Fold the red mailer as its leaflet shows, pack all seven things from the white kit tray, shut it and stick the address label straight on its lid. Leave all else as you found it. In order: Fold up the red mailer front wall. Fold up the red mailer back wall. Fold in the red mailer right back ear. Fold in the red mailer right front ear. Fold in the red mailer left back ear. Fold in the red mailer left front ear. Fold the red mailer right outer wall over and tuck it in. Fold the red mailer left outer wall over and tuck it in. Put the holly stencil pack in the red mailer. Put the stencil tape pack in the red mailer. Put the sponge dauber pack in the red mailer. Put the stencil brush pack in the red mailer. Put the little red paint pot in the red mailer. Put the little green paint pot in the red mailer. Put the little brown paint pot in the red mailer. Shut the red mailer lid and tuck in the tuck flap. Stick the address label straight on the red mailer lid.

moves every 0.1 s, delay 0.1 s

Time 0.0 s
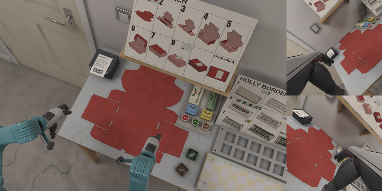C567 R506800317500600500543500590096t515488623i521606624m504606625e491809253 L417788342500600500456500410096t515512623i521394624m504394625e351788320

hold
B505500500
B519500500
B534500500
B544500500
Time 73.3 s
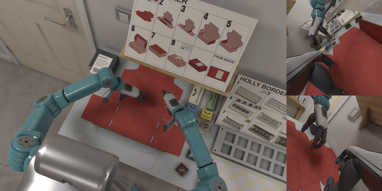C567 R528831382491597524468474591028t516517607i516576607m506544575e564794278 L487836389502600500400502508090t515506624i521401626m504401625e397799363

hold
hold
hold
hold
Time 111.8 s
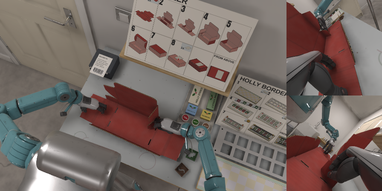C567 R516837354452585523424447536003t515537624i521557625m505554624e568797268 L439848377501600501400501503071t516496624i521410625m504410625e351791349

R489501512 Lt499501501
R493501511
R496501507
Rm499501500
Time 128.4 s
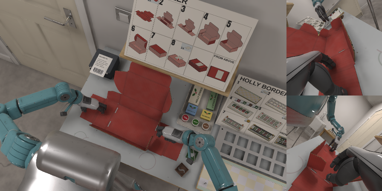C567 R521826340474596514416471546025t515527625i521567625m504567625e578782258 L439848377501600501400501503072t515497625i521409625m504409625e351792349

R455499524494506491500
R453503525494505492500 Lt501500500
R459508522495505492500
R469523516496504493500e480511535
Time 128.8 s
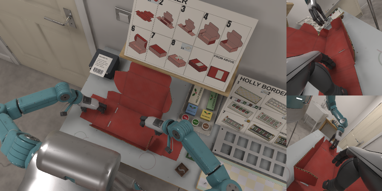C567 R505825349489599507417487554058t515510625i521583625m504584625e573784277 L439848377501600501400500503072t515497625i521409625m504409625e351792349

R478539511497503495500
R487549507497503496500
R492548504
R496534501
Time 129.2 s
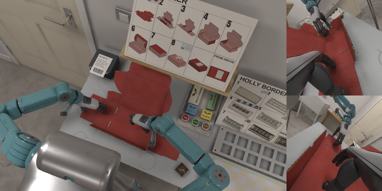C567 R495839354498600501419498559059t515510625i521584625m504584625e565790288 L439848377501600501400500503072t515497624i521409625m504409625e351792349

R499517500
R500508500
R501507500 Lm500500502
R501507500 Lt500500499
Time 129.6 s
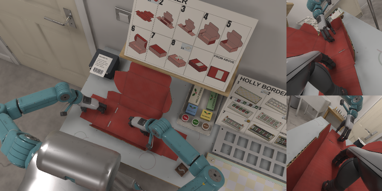C567 R494848354499600501420498559060t515509624i521584625m504584625e562794287 L439848377501600501400501503072t515497624i521409625m504409625e351792349

hold
R501507499500500500500
R501506499t499501500
hold
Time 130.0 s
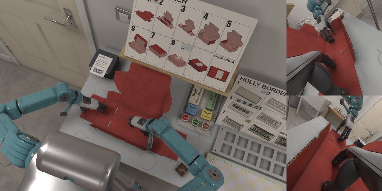C567 R494848354500600501420499559060t516509624i521584625m504584625e562794288 L439848377501600502400501503072t515497624i521409625m504410625e351792349

L499504499t500493501i500505500m500505500
L499499499
L499491501499500501500t500494501i500505500
L499483506499499498500t500496500i500505500m500505500
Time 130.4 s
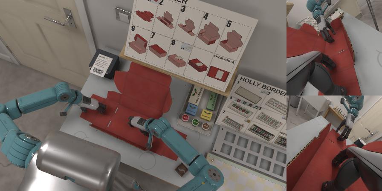C567 R494848354500600501420499559060t516508624i521584625m504584625e562794288 L438848376500600501400500503063t515491624i521414625m504413625e351791349

Rt498502500 L499481512500497493500t500496500i500505500m500505500
L499486517500496489500i500505500m500505500
Rm500501501 L500491521500495486500t500496500i500505500m500505500
L502493524500495485500t500496500i500505500m500505500
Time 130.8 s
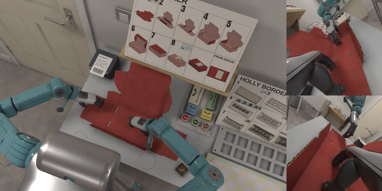C567 R494848354500600501420499559060t516509624i521584625m504584625e562794288 L438841382512599501401512499053t515487624i521419625m504419626e348788349

L504496525501495485500t500496500i500505500m500505500
Rt498503501 L506499525501495486500t500496500i500505500m500505500
L509502525500496488500t500496500i500505500m500505500
L513504526499498491500t500496500i500505500m500505500
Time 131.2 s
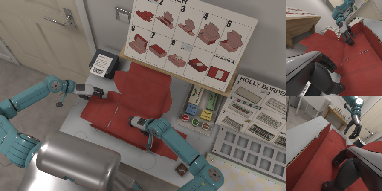C567 R494848354500600501420499560060t515509624i521584625m504584626e562794287 L441839392533594503406533492042t515483624i521426625m504425626e348791347

L516506526499499493500t500496500i500505500m500505500
Rt498503500 L517508524499500494500t500496500i500505500m500505500
L517510519499501494500t500496500i500505500m500505500
L518510513499502495500t500495500i500505500m500506500
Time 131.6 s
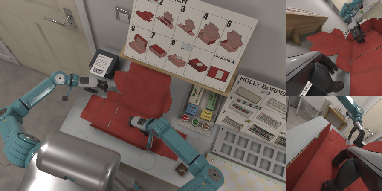C567 R494848354500600501420499560060t515509625i521584625m504584626e562794288 L448841402543590501410543491031t516478624i521432625m504431626e358799349

L521511506498503497500t500495500i500505500m500506500
Rt498503499m501501500 L525511500496504499500t500495500i500505500m500506500
L523510495496506499500t499495500i500506500m500506500
Rt497503499 L515506492497508500500t499495500i500506500m500506500
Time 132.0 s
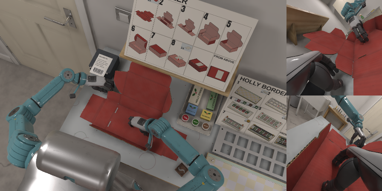C567 R494848354500600501420499560060t516509624i521584625m504584625e562794287 L457845404547588495412546494019t516473625i521438626m504438626e369805352

Rm500501500 L505501492499509500500t500495500i500505500
L496497494500509499500t500495500
L492495494501508498500t500495500
L490493492502508498500t500498499i500502499m500501499
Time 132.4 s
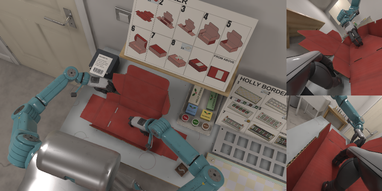C567 R494848354500600501420499560060t515509624i521584625m504585625e562794287 L458845400547588488412547504008t515467625i521443626m504443626e374805355

L491493490502509499500t500494498i500504498m500502499
L492493488502509499500t500498500i501500500m501500500
Rt497504501 L495492487502509499500m500499501
L497492485501509499500i500497501m500499500
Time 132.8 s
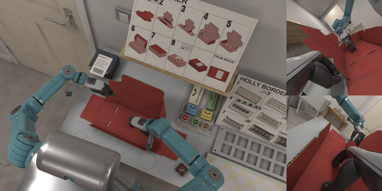C567 R494848354500600501420499560060t515509624i521584625m504585625e562794287 L455842396547587485414549517002t515462624i521445625m504444625e371804354

L500491483501509499500
L504492481502509498500e496497501
Rt497504500 L509493481502509498500
Rm500499500 L515493482502509499500i500498501
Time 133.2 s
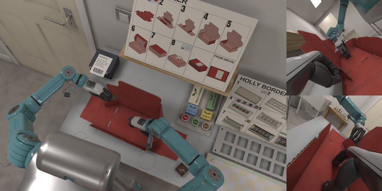C567 R494848354500600501420500560060t515509625i521584625m504585625e562794288 L455839388546587482418550529004t515463624i521444625m504444625e369803354

L519494483501507500500
L519496487
L518498490
L519499493i500501499m500498501
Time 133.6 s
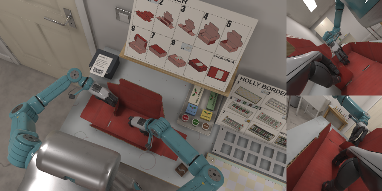C567 R494848354500600501420500560060t515509625i521584625m504585625e562794288 L462836381545587479421550536004t515463624i521443626m504445624e372804355

L519501495m500498502
L519502497m500497502
Rm499499500 L518503500
L517505502
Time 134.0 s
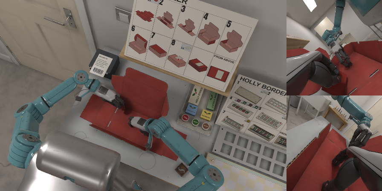C567 R494848354500600501420500560060t515509625i521584625m504585625e562794288 L470837379545587479421550536004t515463624i521444625m504444625e377805356

L516506503
Rt498504499 L514506504
L510504503
L505502502
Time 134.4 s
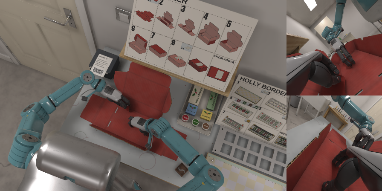C567 R494848354500600501420499559060t515509624i521584625m503584625e562794288 L476839380545587479421550536004t515463624i521444625m504443626e383807357

Rt498505500m501500501
hold
hold
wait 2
L500501502m499500500
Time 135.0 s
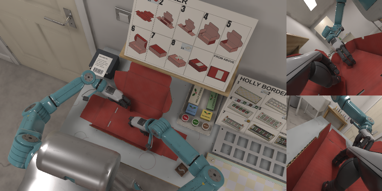C567 R494848354499600501420499560060t515509624i521584625m504584625e562794287 L477839381545587479421550536004t515463624i521444625m504443626e384807357

hold
Rm500501500
Rt497506500
Lm500501499
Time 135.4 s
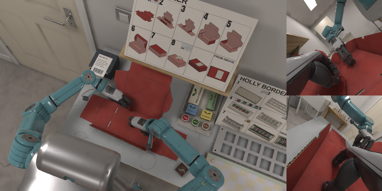C567 R494848354499600501420499560060t515509624i521584625m504584625e562794287 L477839381545587479421550536004t515463624i521444625m503443626e384807357

Lm501501499
hold
hold
hold
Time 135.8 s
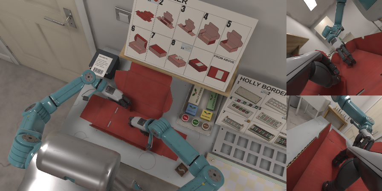C567 R494848354500600501420499560060t515509624i521584625m504585625e562794287 L477839381545587480421550536004t515463624i521444625m504444625e384807357

Rt497505501
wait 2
Rt498505500 Lm500500501
hold
Rt500502500i500498501m500499500
